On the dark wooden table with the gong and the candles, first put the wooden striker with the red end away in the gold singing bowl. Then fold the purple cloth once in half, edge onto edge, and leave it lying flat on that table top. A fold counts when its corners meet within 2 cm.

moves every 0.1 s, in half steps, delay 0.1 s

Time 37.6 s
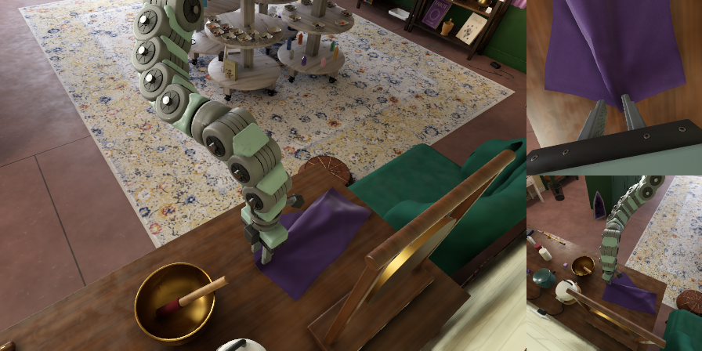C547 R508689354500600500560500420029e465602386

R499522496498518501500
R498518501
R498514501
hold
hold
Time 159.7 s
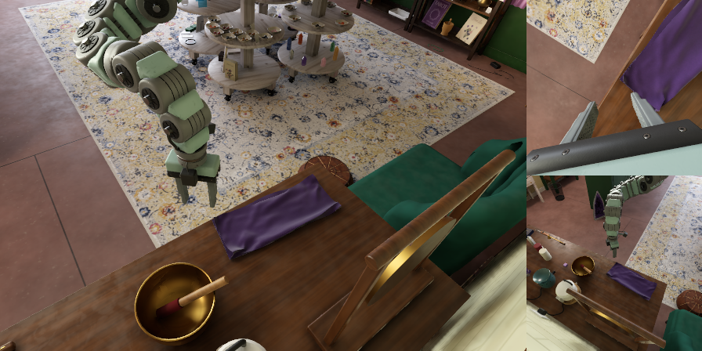C547 R467668379501600500599499486060e422591411

hold
hold
hold
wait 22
R506518504497500486460e484512533
R511534509497500472460e471530565
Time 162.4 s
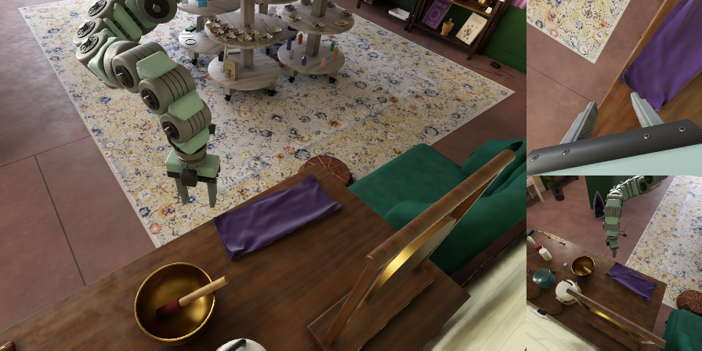C547 R468668379501600500599498486060e422591410

R512542515496500463460e469540582
R515542512493500462500e474542585
R515542512491500463463e473532577
R512542511491500463500e475530562
R513540508493500468500
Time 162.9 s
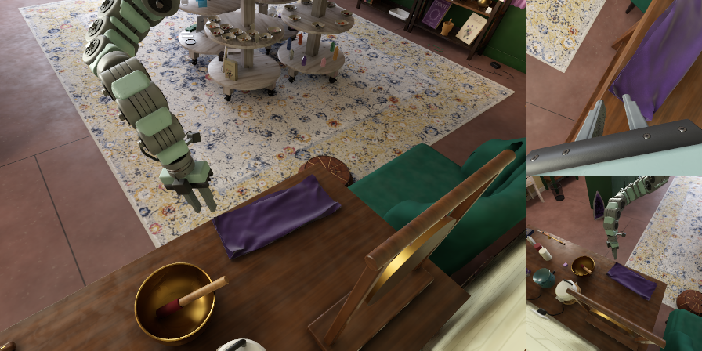C547 R471679382533594496594467487028e416600427

R513540506494502477500
R515534501495502487500
R511526502
R512520498
R509520501
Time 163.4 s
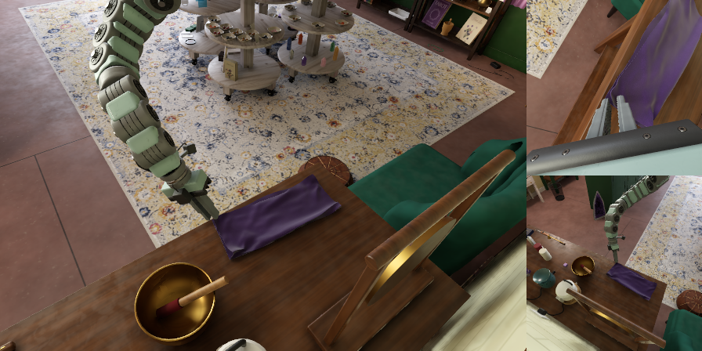C547 R475688382546588493587453487013e414607434

R509520501500500500500
R509518501
hold
hold
hold
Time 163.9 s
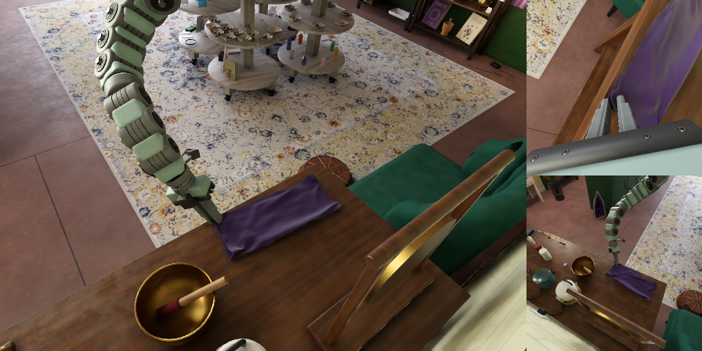C547 R476692382546588493587453487013e416610433

hold
R500500500500500500486
hold
hold
hold
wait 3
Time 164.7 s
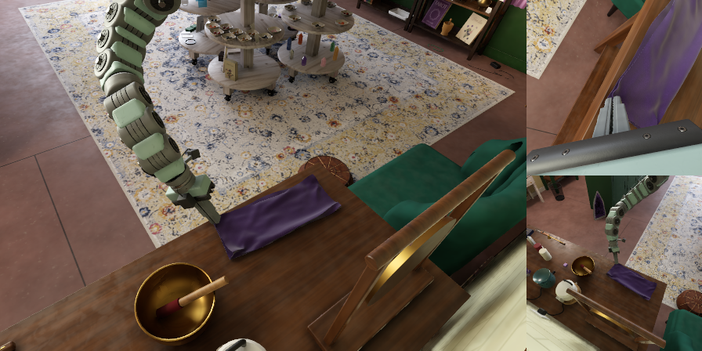C547 R476692382546588493588453487002e416610433

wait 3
R509490501499500484500
R516478499496500470500
R522474497494500464500
R530474494494500464500
R535476492496502470500
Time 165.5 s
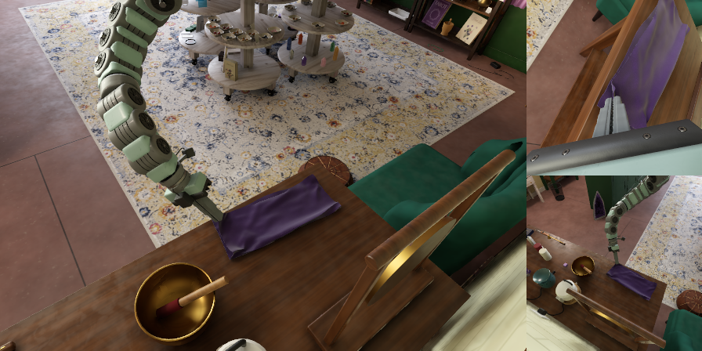C547 R479688382561579491578439489002e415612437

R535480492496500476500
R524488496497500486500
hold
hold
hold
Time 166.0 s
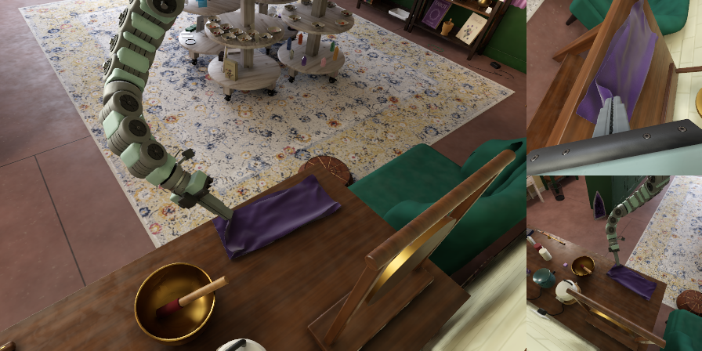C547 R486684381573567489566426490002e417616439

R485506501499500496500
R470512504500500494500
R463516504501500496500
R470516504
R475520507500500500500
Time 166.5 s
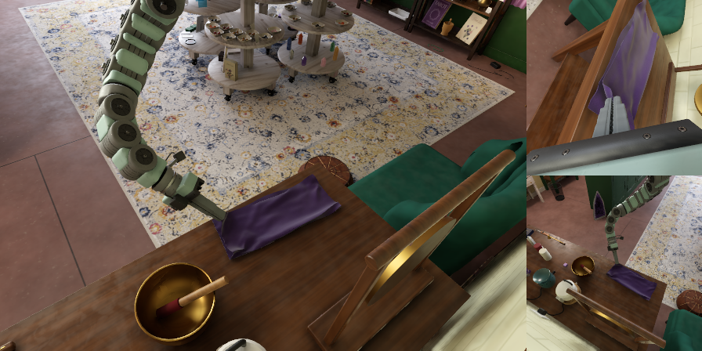C547 R480687381576564489564423491002e416617440

R480518505
R490512501
R496504501
hold
hold
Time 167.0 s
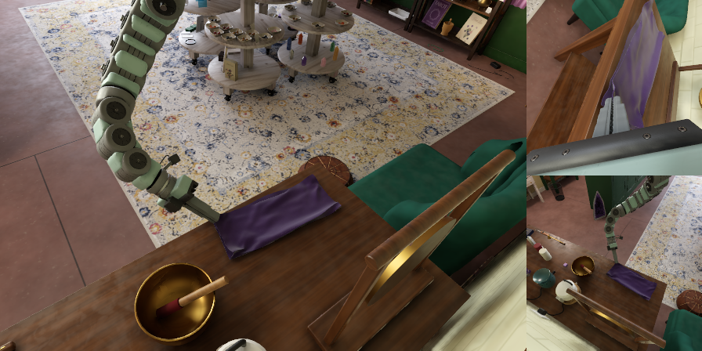C547 R477690382576564489564424490002e415618440

hold
R500500500499500498514
hold
hold
hold
hold
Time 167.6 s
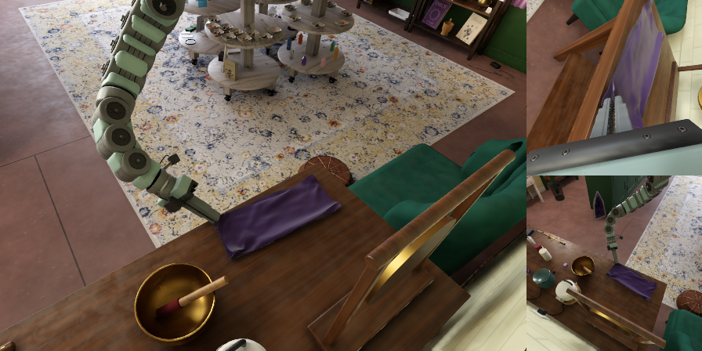C547 R477690382576564488563423491010e415618440

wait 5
R498498501
R488490502
R478480503
R473474503
R475474502502498499500
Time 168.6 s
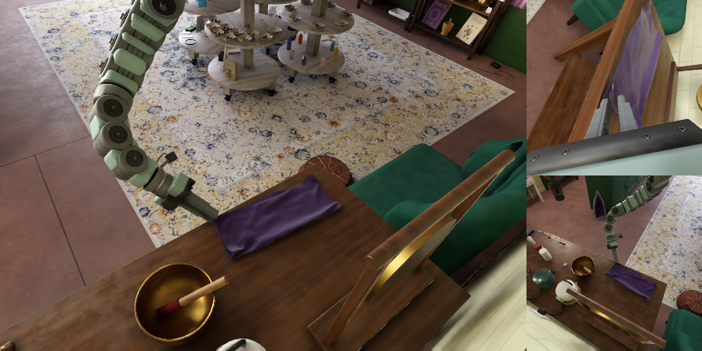C547 R474688383576564488563423491016e414617441

R485484501
R496494499
hold
hold
R497488497501500516540
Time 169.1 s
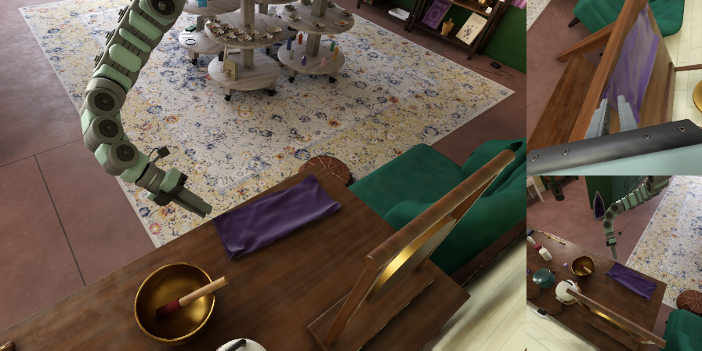C547 R471684383576564489563423490016e411614441

R494474496504500530540
R496468495504500537540
R497470497504500537540
R499468496504500537540e511460475
R496468493504500537534e530482477
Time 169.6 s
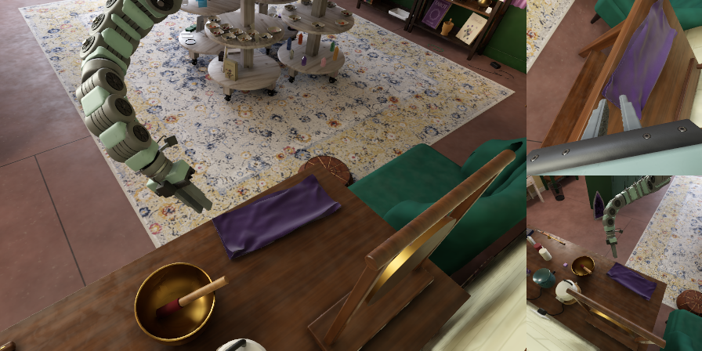C547 R470678382558581492581442488026e408602438

R492466490504502537500e533486466
R490466489507500538500
R491468492507500538500
R492470494505500534500e523476437
R494480496503500522500e512480454
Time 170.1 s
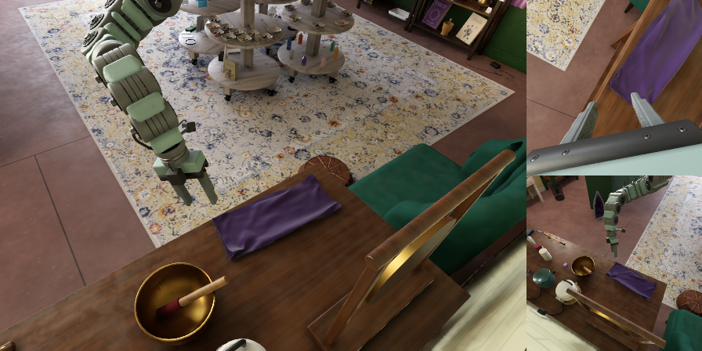C547 R468669381526596495595473486060e415597428

hold
hold
hold
hold
hold
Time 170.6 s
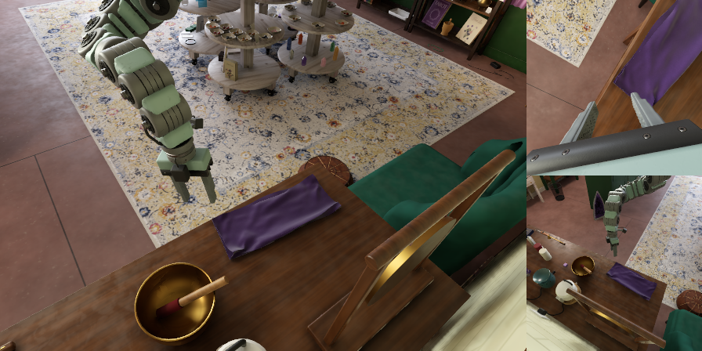C547 R468667381517598497597483486060e417594422

hold
hold
hold
hold
hold
